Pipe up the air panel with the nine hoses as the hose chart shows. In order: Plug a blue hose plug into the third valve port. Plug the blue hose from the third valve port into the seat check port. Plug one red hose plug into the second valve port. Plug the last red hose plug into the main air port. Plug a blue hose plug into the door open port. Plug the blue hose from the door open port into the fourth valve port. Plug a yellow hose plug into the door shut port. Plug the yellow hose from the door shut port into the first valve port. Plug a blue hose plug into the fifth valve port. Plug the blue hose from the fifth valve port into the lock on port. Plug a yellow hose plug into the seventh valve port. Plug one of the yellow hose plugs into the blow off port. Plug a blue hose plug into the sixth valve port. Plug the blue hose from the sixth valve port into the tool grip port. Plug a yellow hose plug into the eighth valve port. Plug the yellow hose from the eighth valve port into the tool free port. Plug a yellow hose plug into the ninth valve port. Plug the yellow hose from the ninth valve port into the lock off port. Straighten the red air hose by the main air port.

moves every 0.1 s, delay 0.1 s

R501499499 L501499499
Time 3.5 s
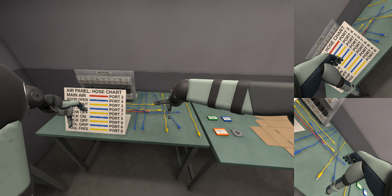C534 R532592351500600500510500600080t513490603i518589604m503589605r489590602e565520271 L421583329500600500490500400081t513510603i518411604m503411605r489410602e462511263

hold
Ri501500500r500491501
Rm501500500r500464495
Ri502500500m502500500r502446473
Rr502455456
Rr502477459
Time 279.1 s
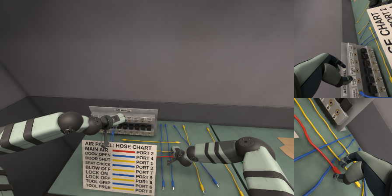C534 R549687335500600500496500600026t513520605i520558606m506559605r492534555e591583290 L464610342486587548419518444016t512481604i513440606m505464562r491466555e390560275

R500505499500499501500
R500505499
R501504499500500500500
R500504499
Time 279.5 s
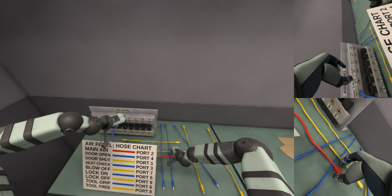C534 R549689335500600500495500600026t513520605i520558606m506559605r492534555e591585291 L464610342486587548419518444016t512481604i513440606m505464562r491466555e390560275

R500503499
R500502499
R501501499
R501501499
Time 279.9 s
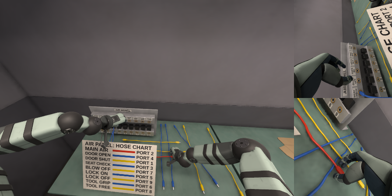C534 R549690335500600500496500600026t513520605i520558606m506559605r492534555e590586291 L464610342486587548419518444016t512481604i513440606m505464562r491466555e390560275

hold
R501499499t499501500
R501498499
hold
hold
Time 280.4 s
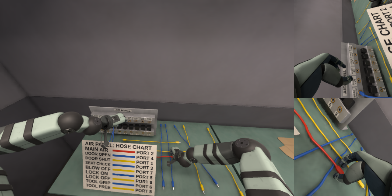C534 R549690335500600500496500600026t512520605i520558606m506559605r492534555e590586291 L464610342486587548419518444016t512481604i513440606m505464562r491466555e390560275

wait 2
R500499499t500501500i500498500
R500498499t500505500i500495500m500496500
Rt500506500i500494500m500495500
Ri500494500
Rt500505500i500494500m500495500
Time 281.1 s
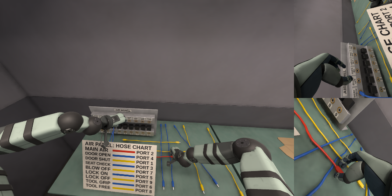C534 R549690335500600500496500600019t512524605i520554606m506556605r492534555e591585291 L464610342486587548419518444016t512481604i513440606m505464562r491466555e390560275

Rt500505500i500494500m500495500
Rt500505500m500495500
Rt500500499i500499499m500495500
Rt500504499i499496499m500499500
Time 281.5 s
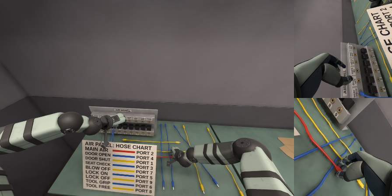C534 R549690335500600500496500600011t512527605i521550606m506551605r492534555e591585291 L464610342486587548419518444016t512481604i513440606m505464562r491466555e390560275

Rt501509497i499494498m499498499r500500499
Rt501514496i499492498m499497498r500500497
hold
Ri498493498m500496498
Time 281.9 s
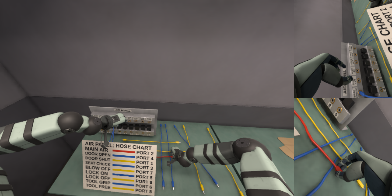C534 R549690335500600500496500600009t512528605i521549606m505550605r492534554e591585291 L464610342486587548419518444016t512481604i513440606m505464562r491466555e390560275

Rr500500498
Rr500500498
hold
Rt502512496r500500498
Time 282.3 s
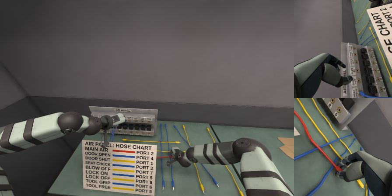C534 R549690335500600500496500600009t512528605i520549606m505550605r492534551e591585291 L464610342486587548419518444016t512481604i513440606m505464562r491466555e390560275

hold
hold
Rt502512497i499492497r500501498
hold
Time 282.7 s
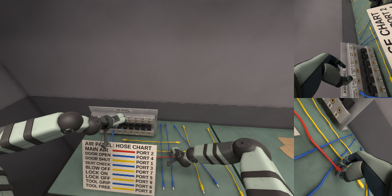C534 R549690335500600500496500600009t512528604i520549606m505551605r492534550e591585291 L464610342486587548419518444016t512481604i513440606m505464562r491466555e390560275

R500501499
R500502499
Rt503512496i498493498r500501499
hold
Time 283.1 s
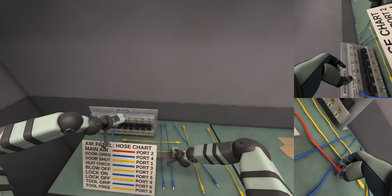C534 R549690335500600500496500600009t512528605i521548606m505550605r492535548e590586291 L464610342486587548419518444016t512481604i513440606m505464562r491466555e390560275

hold
hold
R501498499
R502494499
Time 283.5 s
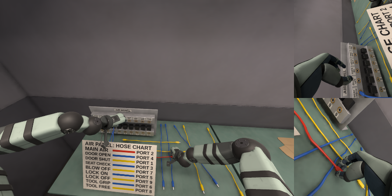C534 R549690335500600500496500600009t512528605i520549606m505550605r492536547e590586291 L464610342486587548419518444016t512481604i513440606m505464562r491466555e390560275

R503489498
R504485498
R505482498500501497500
R506480498500502493500
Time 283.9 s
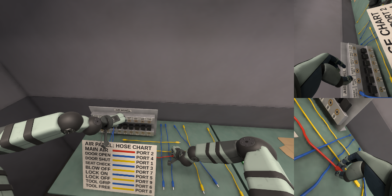C534 R550685334500600500496500600009t512528605i520549606m505550605r492536547e592583290 L464610342486587548419518444016t512481604i513440606m505464562r491466555e390560275

R506479498500502492500
R507479498500502492500
R508480497499502492500
R509481497499503492500
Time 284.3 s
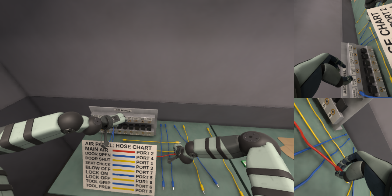C534 R554676334513599500499501600009t512528605i520549606m505550605r492536547e590574291 L464610342486587548419518444016t512481604i513440606m505464562r491466555e390560275

R510482496500503492500
R511483495500502492500
R512483495500502491500e495492501
R513484495499502491500
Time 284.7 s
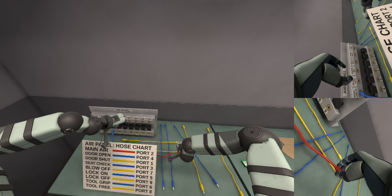C534 R558669333523597499502501600009t512528605i520549606m505550605r492536547e588570292 L464610342486587548419518444016t512481604i513440606m505464562r491466555e390560275

R514485495499502492500
R515485494500502492500
R516486493500503492500
R516487493500503492500
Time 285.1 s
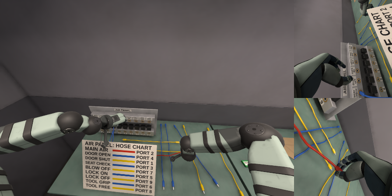C534 R565662330535593498506500600009t512528605i520549606m505550605r492536547e586565292 L464610342486587548419518444016t512481604i513440606m505464562r491466555e390560275

R515490494499502493500
R513492495499501494500
R510495495500501495500
R507496496500501496500
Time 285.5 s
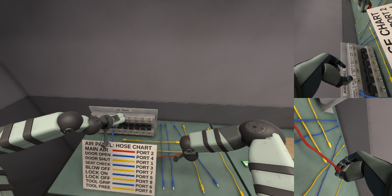C534 R571659329544590496508500600009t512528605i520549606m505550605r492536547e584563292 L464610342486587548419518444016t512481604i513440606m505464562r491466555e390560275

R504498497
hold
hold
hold
B500498500
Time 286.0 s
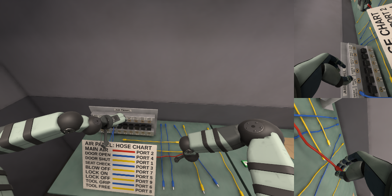C534 R572658328545589496509500600009t512528605i520549606m505550605r492536547e584563292 L464610342486587548419518444016t512481604i513440606m505464562r491466555e390560275

B499491500
B498480500
B497470500
B496460500
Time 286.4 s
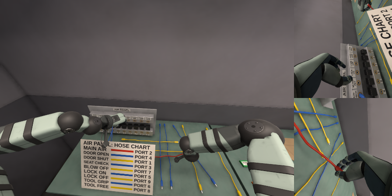C534 R573658328546589495509500600009t512528605i520549606m505550605r492536547e585563292 L465610342486587547419518443016t512481604i513440606m505464562r491466555e391560275

B494452500
B494444500
B493439500
B493436500
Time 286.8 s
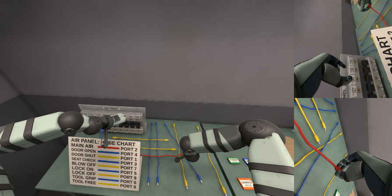C534 R573658328545589496509500600009t512528605i520549606m505550605r492536547e582563293 L465610342486587548419518444016t512481604i513440606m505464562r491466555e388560276

B493434500
B493432500
Rt501512497i498492497 B493434499
B493436499
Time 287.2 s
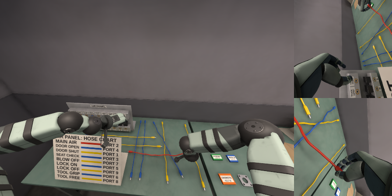C534 R572658328545589496509500600009t512528605i520549606m505550605r492536547e584563292 L464610342486587548419518444016t512481604i513440606m505464562r491466555e390560275

B493440500
B494447500
B495454500
B496462500
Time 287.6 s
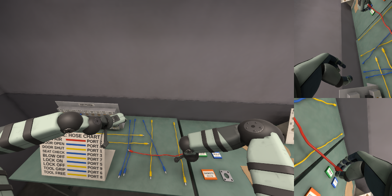C534 R571658328545589496509500600009t511528605i520549606m505550605r492536547e580563293 L463610342485587548419517444016t512481604i513440606m505464562r491466555e386560276

B497472500
B498483500
B499493500
hold
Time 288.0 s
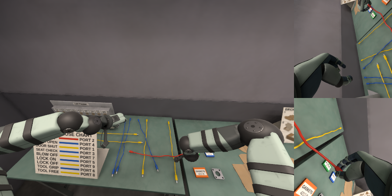C534 R571658328545589496509500600009t511528605i520549606m505550605r492536547e582563293 L463610342485587548419517443016t512481604i513440606m505464562r491466555e388560275

hold
hold
hold
hold
